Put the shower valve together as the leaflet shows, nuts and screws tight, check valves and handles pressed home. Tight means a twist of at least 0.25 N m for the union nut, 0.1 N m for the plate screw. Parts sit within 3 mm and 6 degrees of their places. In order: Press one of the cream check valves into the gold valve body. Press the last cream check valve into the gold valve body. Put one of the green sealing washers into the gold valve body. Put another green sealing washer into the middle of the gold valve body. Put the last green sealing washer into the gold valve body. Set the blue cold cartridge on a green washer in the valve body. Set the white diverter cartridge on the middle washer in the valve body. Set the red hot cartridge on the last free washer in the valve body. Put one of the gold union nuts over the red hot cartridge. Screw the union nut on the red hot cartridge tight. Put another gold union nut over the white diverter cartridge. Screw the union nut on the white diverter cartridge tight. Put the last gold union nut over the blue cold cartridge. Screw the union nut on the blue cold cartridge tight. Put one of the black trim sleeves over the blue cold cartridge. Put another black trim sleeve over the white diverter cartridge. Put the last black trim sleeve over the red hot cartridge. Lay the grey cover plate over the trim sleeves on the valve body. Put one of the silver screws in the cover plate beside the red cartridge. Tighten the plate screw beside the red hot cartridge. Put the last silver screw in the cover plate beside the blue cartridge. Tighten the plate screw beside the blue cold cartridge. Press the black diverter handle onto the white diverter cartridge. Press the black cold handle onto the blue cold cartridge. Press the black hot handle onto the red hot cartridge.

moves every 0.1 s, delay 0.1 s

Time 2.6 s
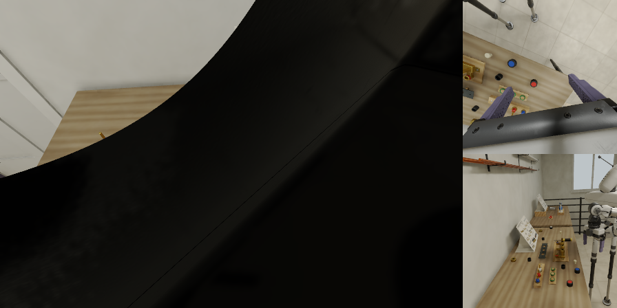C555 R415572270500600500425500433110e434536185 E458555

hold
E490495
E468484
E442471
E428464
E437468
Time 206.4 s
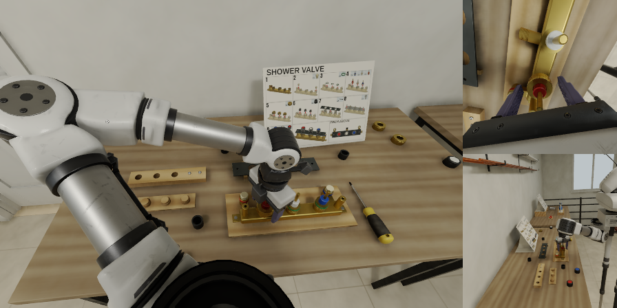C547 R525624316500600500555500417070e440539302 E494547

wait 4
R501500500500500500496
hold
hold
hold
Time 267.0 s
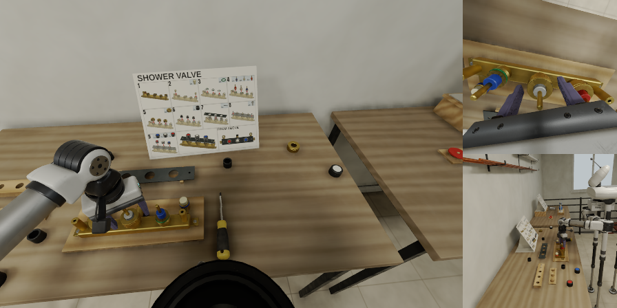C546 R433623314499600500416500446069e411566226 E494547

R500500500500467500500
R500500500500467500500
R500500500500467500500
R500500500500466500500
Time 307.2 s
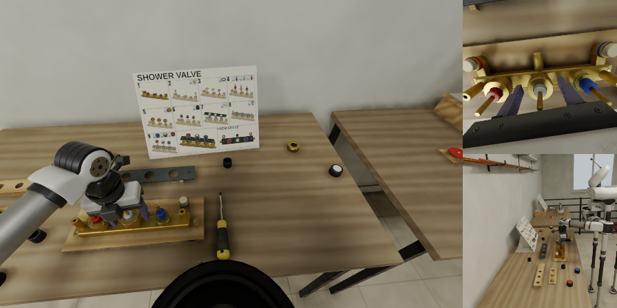C546 R432623314499600500598501522069e411568226 E494547

hold
hold
R501500500
hold
hold
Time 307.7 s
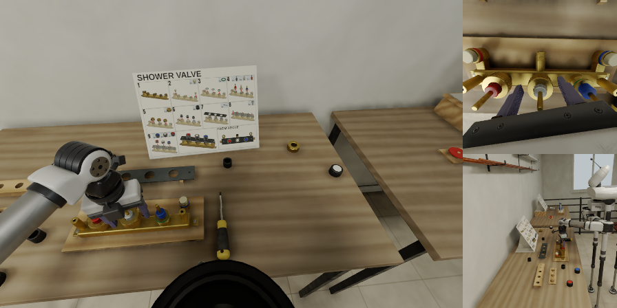C546 R432623314499600500594501534069e411568226 E494547

hold
R500500500500500500460
R500500500500500500460
R500500500500500500460
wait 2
R500500500500500500460
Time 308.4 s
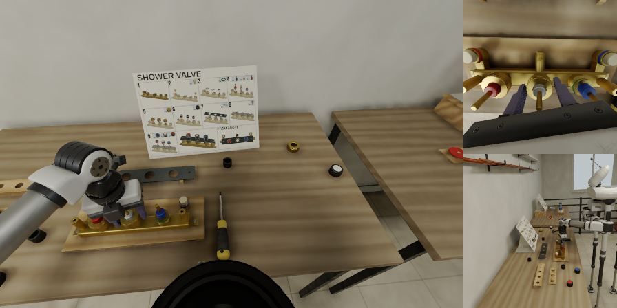C546 R432623314499600500594501534047e411568226 E494547

R500500500500500500490
R500500500500500500490
R500500500500500500490
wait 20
R500500500500509500500
R500500500500525500500
R500500500500537500500
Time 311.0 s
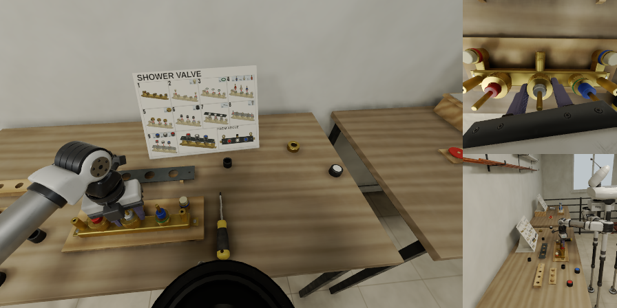C546 R432623314499600500595501530045e411568226 E494547

R500500500500542500500
R500500500500543500500
R500500500500543500500
R500500500500543500500
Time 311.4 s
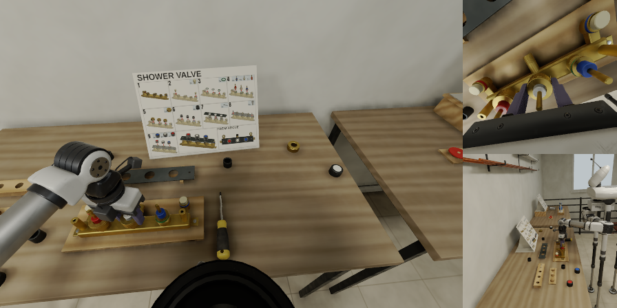C546 R432623314499600500599501483045e411569226 E494547

R500500501500543500500
R500500501500543500500
R500500501500543500500
R500500500500543500500
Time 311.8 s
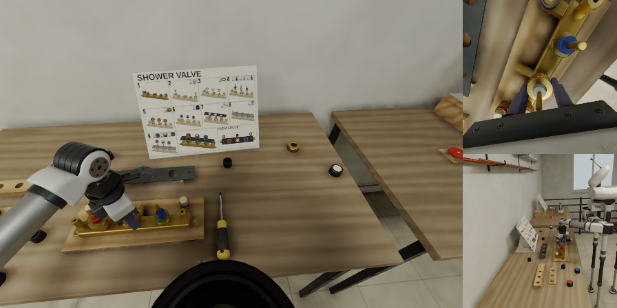C546 R432623314500600501567501425045e411571226 E494547

R500500500500543500500
R500500500500543500500
R500500500500543500500
R500500500500543500500
